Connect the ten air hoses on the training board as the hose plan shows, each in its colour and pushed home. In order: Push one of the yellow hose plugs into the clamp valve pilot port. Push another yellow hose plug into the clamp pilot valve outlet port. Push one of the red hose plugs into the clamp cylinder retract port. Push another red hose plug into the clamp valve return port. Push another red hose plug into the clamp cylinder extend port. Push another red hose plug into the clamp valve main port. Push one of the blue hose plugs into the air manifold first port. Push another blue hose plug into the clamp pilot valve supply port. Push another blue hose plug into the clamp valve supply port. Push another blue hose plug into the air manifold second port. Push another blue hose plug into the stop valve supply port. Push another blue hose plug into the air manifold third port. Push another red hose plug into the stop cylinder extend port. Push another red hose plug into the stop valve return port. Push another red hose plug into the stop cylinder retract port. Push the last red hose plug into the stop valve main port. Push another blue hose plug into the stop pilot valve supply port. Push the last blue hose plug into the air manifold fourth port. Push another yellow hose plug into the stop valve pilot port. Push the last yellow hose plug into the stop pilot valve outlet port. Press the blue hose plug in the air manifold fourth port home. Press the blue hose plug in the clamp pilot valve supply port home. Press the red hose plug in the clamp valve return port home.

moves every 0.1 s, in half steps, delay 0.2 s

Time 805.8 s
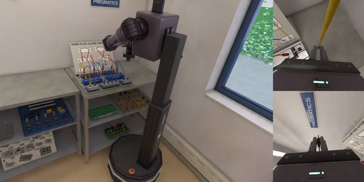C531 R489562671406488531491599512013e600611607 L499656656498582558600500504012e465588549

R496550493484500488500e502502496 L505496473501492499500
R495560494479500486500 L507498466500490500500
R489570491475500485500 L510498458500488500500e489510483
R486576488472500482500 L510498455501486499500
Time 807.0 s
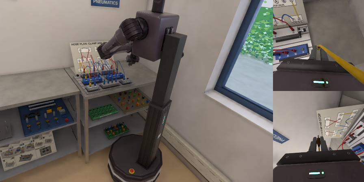C531 R483603665411536527522588457013e602609608 L504657631482580557595499532012e459598535

R498556459471506483500 L512506448500484500500
R499556457470506485500 L509504451500484500500
R500556456470504485500 L509506451500486500500
R502558455471502483500 L506510454499486501500
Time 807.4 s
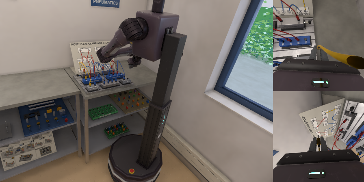C531 R481616657417552520529572437013e601609610 L507659620475580554590498544012e459603529

R503556453471504483500 L505510458499486501500
R503554453471504483500 L503508462500488500500
R505558452471502483500 L503506465500488500500
R505562452470502482500e478510509 L501504466499490501500
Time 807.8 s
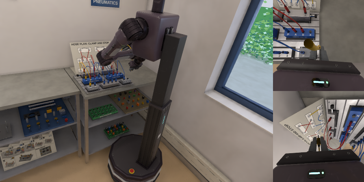C531 R481629649424565510534552422013e599610612 L508661611469580551585499553012e460606525

R506564451471504480500 L503502468497490500500
R506564451471502480500 L501504466499490499500
R508566452471502480500 L500502470500490500500
R510564455474502480500e484502518 L500502476499492501500
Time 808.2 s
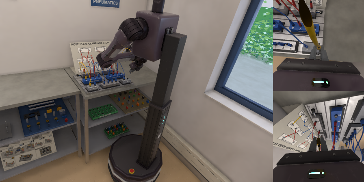C531 R482643639434575495538528412013e595611613 L508662604465581547580499560012e460608521

R512554462477502483500e492490529 L501502483499492499500
R514544471479500486500e494484535 L501502486499494499500
R509542478488500490500e500486524 L500498489
R505542482496500496500 L502498490
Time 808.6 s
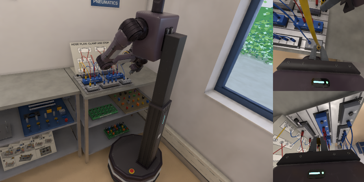C531 R483657631445581481539505408013e592611617 L508663599463582544576499565012e461610518

R500534489
R500524494
R502512496
hold
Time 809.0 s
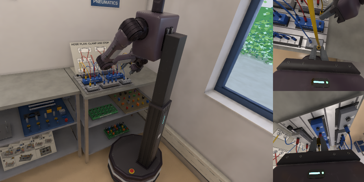C531 R484665628447582477539500408013e592610619 L508663598462582544576500565012e461610518

hold
hold
hold
hold
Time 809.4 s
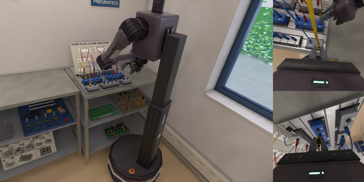C531 R484666628447582477539500408013e593610618 L508663598462582544576500565012e461610518

R499498499
hold
hold
R500498497
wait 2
R500502497
R500508497
R501510499
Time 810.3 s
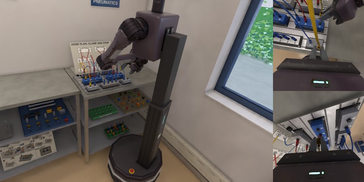C531 R484666628447582477539500408013e592610619 L508663598462582544576500565012e461610518

R501512499
R501512499
R501510499
R503506497
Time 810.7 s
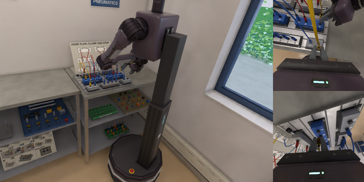C531 R484669628447582477539500408013e592611618 L508663598462582544576500565012e461610518

R503504497
R500504497
R500504497
R500504497
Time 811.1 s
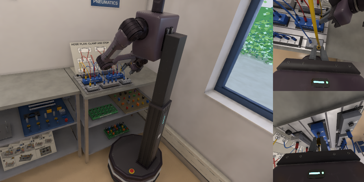C531 R484671628447582477539500408013e592611618 L508663598462582544576500565012e461610518

R502506496
R503508497
R501510499
R500508500
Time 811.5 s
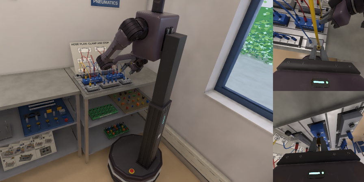C531 R484672628447582477539500408013e592611617 L508663598462582544576500565012e461610518

R500506500
R500506500
R500508500
R500498497
